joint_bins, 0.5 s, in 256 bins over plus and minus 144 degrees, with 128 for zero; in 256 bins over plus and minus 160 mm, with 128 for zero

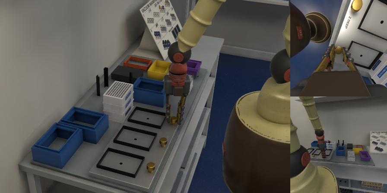R joints 6 -1 40 117 0 24 -104, 404 -35 925, 0 0 -100, 99 14 0, 26. Torso joints 262. Base. Camera 443 1133 1752, 5 -84 -53, -100 -8 3

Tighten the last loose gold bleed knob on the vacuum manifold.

128 128 128 128 128 128 152 41 128 128 128 128
